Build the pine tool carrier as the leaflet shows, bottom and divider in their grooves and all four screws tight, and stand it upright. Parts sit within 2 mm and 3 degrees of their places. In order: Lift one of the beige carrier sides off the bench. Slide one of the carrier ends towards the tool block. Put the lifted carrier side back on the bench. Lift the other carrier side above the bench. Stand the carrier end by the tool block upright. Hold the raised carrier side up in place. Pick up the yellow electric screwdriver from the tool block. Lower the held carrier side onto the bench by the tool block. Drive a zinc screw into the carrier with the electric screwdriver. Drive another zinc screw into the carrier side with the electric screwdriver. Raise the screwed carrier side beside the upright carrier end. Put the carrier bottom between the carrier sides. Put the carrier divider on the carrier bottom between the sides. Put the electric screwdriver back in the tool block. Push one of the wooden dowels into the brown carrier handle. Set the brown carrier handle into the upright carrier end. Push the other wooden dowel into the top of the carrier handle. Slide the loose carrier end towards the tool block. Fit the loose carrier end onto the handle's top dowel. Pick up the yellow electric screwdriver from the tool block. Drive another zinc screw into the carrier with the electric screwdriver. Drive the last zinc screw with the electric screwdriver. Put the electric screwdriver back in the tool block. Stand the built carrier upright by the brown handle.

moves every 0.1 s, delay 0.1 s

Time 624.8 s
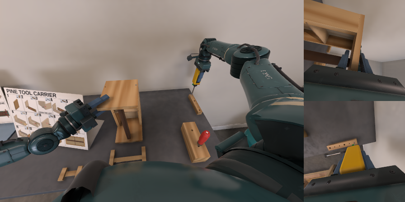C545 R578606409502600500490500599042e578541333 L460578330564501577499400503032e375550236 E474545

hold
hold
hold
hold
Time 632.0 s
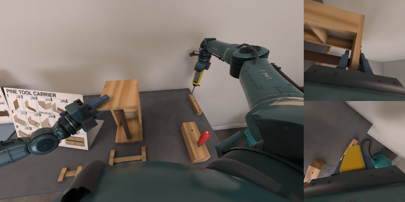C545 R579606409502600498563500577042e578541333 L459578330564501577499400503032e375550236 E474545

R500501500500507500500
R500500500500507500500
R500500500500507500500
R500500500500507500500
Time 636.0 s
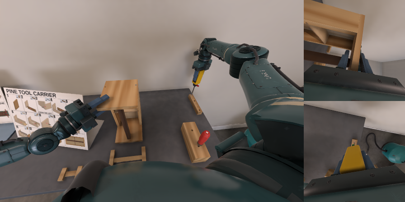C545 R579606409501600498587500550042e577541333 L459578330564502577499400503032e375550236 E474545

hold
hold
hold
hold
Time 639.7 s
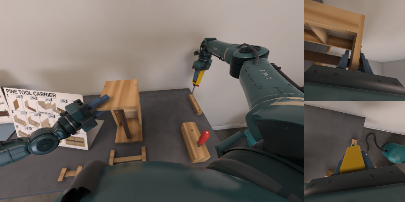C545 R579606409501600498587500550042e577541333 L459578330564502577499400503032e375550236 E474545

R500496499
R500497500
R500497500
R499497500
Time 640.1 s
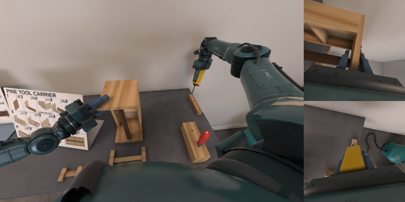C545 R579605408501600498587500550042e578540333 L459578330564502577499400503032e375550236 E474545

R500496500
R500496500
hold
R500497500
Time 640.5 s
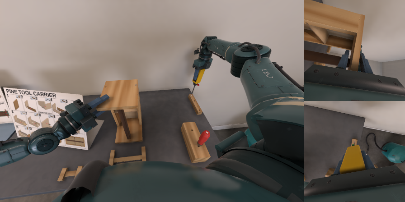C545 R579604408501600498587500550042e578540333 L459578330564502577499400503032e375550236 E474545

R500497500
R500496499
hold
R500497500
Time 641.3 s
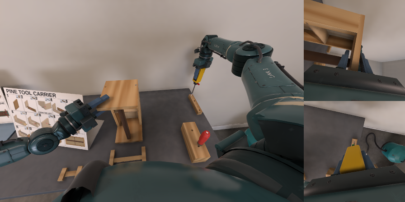C545 R579603408501600498587500550042e578539333 L459578330564502577499400503032e375550236 E474545

R500497499
R500496499
hold
R500497500
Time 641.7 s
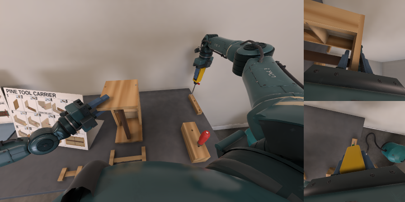C545 R579602408501600498587500550042e579539333 L459578330564502577499400503032e375550236 E474545

hold
hold
hold
hold
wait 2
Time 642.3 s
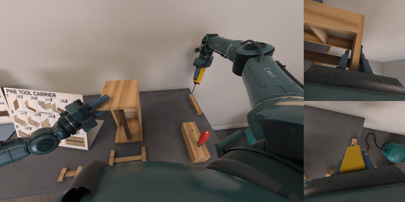C545 R579601408501600498587500550042e579539333 L459578330564502577499400503032e375550236 E474545

hold
hold
hold
hold
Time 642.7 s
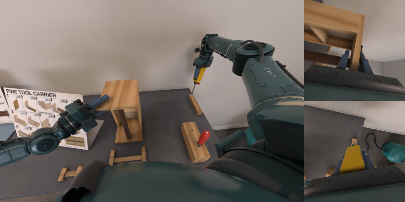C545 R579601408501600498587500550042e579539333 L459578330564502577499400503032e375550236 E474545

hold
R500498499
hold
R500498500
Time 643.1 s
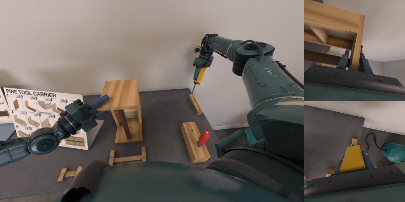C545 R579601408501600498587500550042e579538333 L459578330564502577499400503032e375550236 E474545

hold
hold
hold
hold
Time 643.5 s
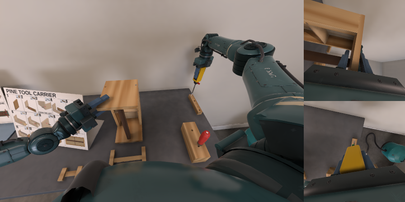C545 R579601408501600498587500550042e579538333 L459578330564502577499400503032e375550236 E474545

hold
hold
hold
hold
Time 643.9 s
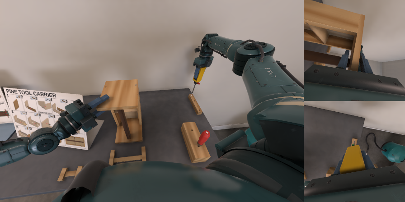C545 R579601408501600498587500550042e579538333 L459578330564502577499400503032e375550236 E474545

hold
hold
hold
hold
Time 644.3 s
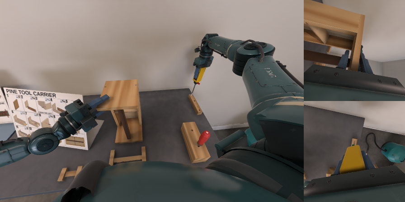C545 R579601408501600498587500550042e579538333 L459578330564502577499400503032e375550236 E474545

hold
hold
hold
hold
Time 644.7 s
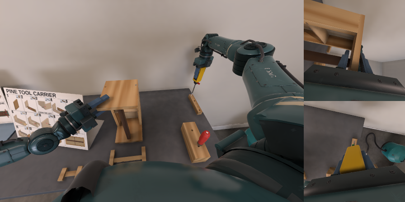C545 R579601408501600498587500550042e579538333 L459578330564502577499400503032e375550236 E474545

hold
hold
hold
hold
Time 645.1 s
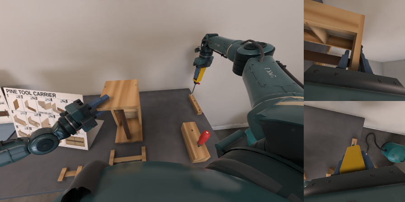C545 R579601408501600498587500550042e579538333 L459578330564502577499400503032e375550236 E474545

hold
R500497500
R500496500
R500492500
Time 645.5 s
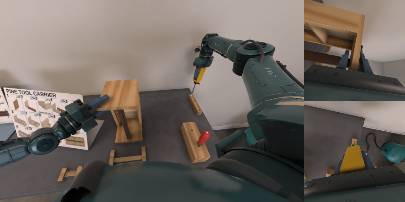C545 R579601408501600498587500550042e579538333 L459578330564502577499400503032e375550236 E474545

R499489500
R499485500
R499482499500499500500
R496479496500498500500
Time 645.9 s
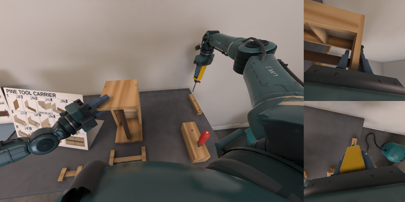C545 R579596408501600498587500550042e579536333 L459578330564502577499400503032e375550236 E474545

R493478492500496500500
R489476488500493500500
R485474484500491500500
R481472482500489500500
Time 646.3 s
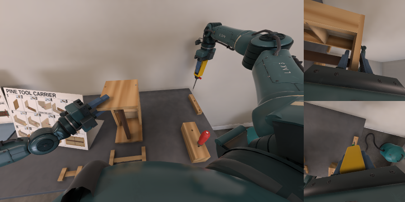C545 R575587405501600498582500557042e586530329 L459578330564502577499400503032e375550236 E474545

R480470480500488501500
R479470479500488501500
R479472478500488501500
R478472480499488500500
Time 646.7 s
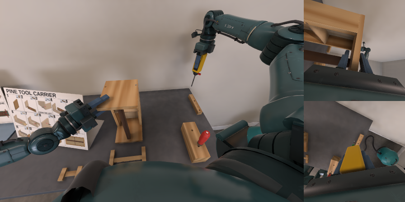C545 R567575396501600499571500570042e592525324 L459578330564501577499400503032e375550236 E474545

R478472481499488500500
R476472480500488500500
R476473480500488500500
R476474480500489501500e498488498
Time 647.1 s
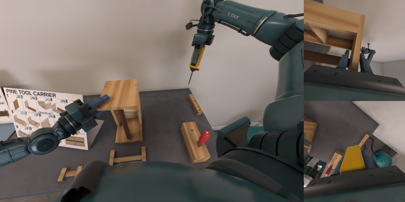C545 R557563388502600500558499582042e593522323 L460578330564501577499400503032e375550236 E474545

R474475480500490501500
R473475480500490500500
R472475482499490500500
R473476482499491500500
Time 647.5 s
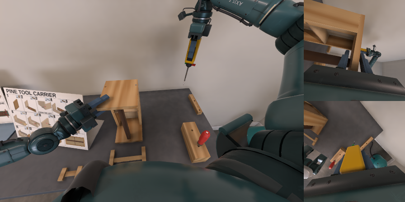C545 R546553379501600500544500590042e591517322 L460578330564501577499400503032e375550236 E474545

R472476481500491500500
R473476482500490500500
R472475482500490500500e486483501
R472475482500491500500e485478497
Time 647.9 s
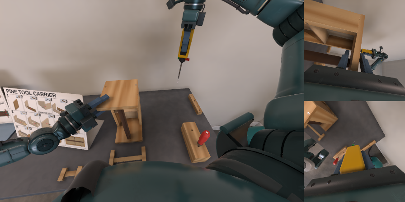C545 R534543372502600499531500595042e586511323 L459578330564501577499400503032e375550236 E474545

R472475481500491500500e485474494
R472476481500491500500e484476494
R473477481500491501500
R471481483500491500500e481484497
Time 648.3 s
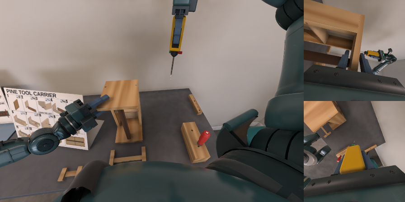C545 R522533363502600500518500598042e579502322 L459578330564501577499400503032e375551236 E474545

R470485486500492500500e477481495
R469490489500494500500
R468494489500495500500
R467497489500495500500e477492501
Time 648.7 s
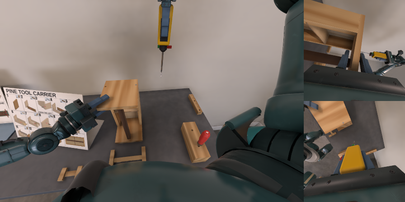C545 R509527358502600500507500600042e569495321 L460578330564501577499400503032e375550236 E474545

R468498489500495501500
R468498490500495501500
R466498490500495500500
R466498491500495500500
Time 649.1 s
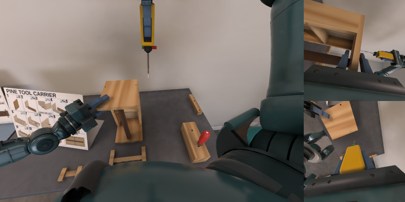C545 R494527353501600500499500600042e558493321 L459578330564501577499400503032e375550236 E474545

R466498492500496500500
R468499493500497500500e471496497
R469499495500497500500
R470499496
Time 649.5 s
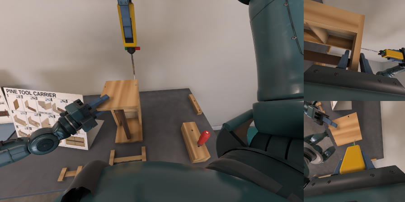C545 R480527350502600500494500600042e545492320 L459578330564501577499400503032e375550236 E474545

R471500497500498500500
R472501497
R472501498
R474501499500499501500
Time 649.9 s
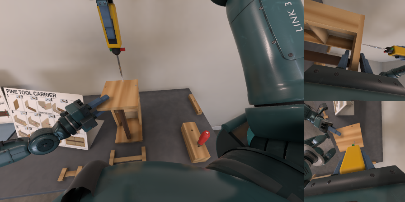C545 R468527348502600500491501600042e532494319 L459578330564502577499400503032e375550236 E474545

R474501499
R475502498501499500500
R477502497
R481503498
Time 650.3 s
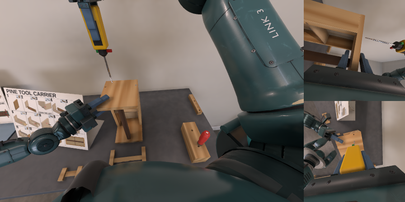C545 R456528348502600500490500599042e520497316 L459578330564502577499400503032e375550236 E474545

R486505499 L500500500500500500468
R491505500 L500500500
R494503500
R496502500
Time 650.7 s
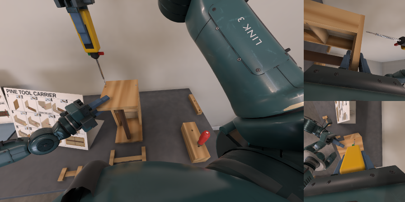C545 R451530347502600500490500599042e514499314 L459578330564501577498400503016e375550236 E474545

R498501500
R499500501
hold
hold
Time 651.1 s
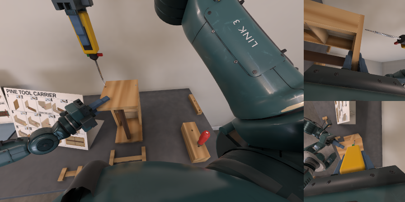C545 R450531348502600500490500599042e513500314 L459578330564501577499400503015e375550236 E474545

hold
R501500500
R501501500
R500501500
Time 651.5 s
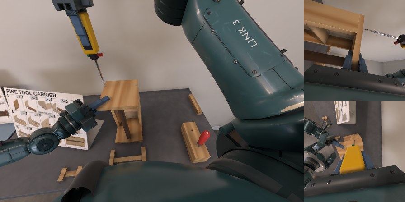C545 R450531348502600500490500599042e514500314 L459578330564501577499400503015e375550236 E474545

R500501500
hold
hold
R500499500
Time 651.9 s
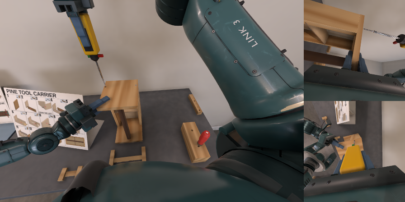C545 R450532348502600500490500599042e514500315 L459578330564501577499400503015e375550236 E474545

hold
hold
hold
hold
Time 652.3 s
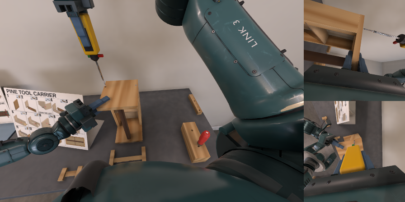C545 R450532348502600500490500599042e514500315 L459578330564501577499400503015e375550236 E474545

hold
hold
hold
R500498500
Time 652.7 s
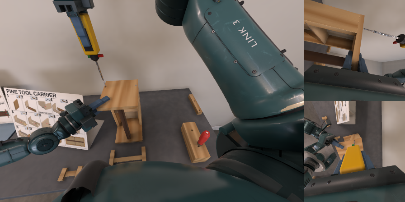C545 R450532348502600500490500599042e514500315 L459578330564501577499400503015e375550236 E474545

hold
hold
hold
hold
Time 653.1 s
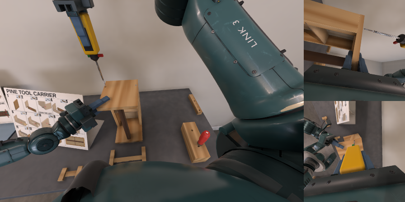C545 R450532348502600500490500599042e514500314 L459578330564501577499400503015e375550236 E474545

hold
hold
hold
hold
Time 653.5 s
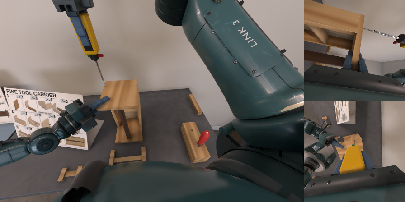C545 R450532348502600500490500599042e514500314 L459578330564501577499400503015e375550236 E474545

hold
hold
hold
R500499500
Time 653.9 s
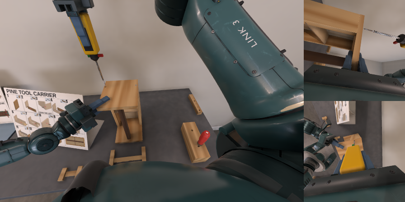C545 R450532348502600500490500599042e514500314 L459578330564501577499400503015e375550236 E474545

R500500500
R500501500
R500501500
R500501500
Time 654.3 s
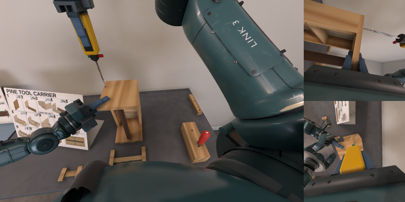C545 R450532348502600500490500599042e514500315 L459578330564501577499400503015e375550236 E474545

R500501500
R500501500
R500501499
R500501499
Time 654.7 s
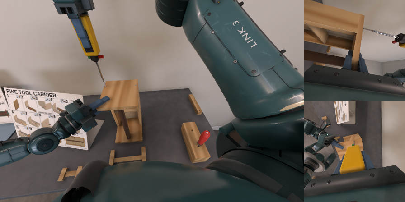C545 R450533348502600500490500599042e514500315 L459578330564501577499400503015e375550236 E474545

hold
R500501500
hold
R501501500
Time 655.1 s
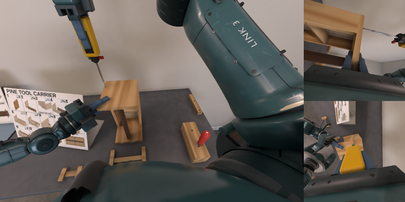C545 R450534348502600500490500599042e515500315 L459578330564501577499400503015e375550236 E474545

R500501500
R500501500
R500501500
R500501500
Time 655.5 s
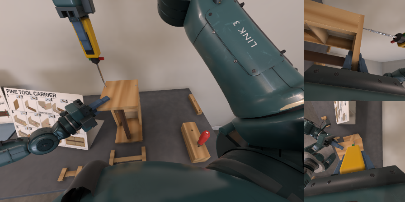C545 R450535348502600500490500599042e515500316 L459578330564501577499400503015e375550236 E474545

R500501500
R500501500
R501501500
R500501499
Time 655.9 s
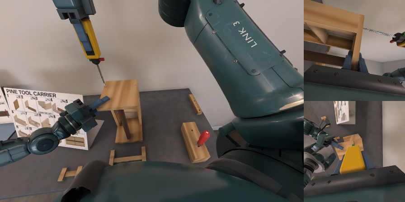C545 R450536348502600500490500599042e516501316 L459578330564501577499400503015e375550236 E474545

R500501499
R500501500
R500501500
R500501500
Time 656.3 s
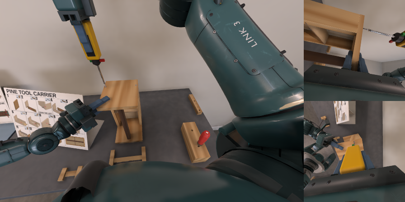C545 R450537348502600500490500599042e516501317 L459578330564501577499400503015e375550236 E474545

R500501500
R500501500
R500501500
R500501500
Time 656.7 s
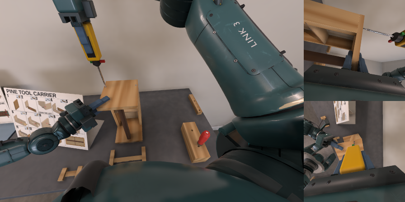C545 R450537348502600500490500599042e516501317 L459578330564501577499400503015e375550236 E474545

hold
hold
R500501500
R500499500
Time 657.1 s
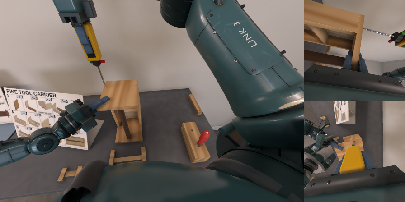C545 R450537348502600501490500599042e516501317 L459578330564501577499400503015e375550236 E474545

hold
hold
hold
hold
hold
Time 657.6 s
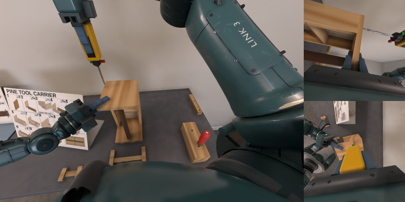C545 R450537348502600500490500599042e516501317 L459578330564501577499400503015e375550236 E474545

R500500500
hold
hold
R500501500
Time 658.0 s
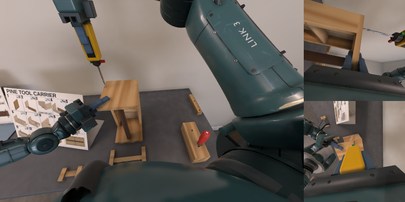C545 R450537348502600500490500599042e516501317 L459578330564501577499400503015e375550236 E474545

hold
hold
R500500500
hold
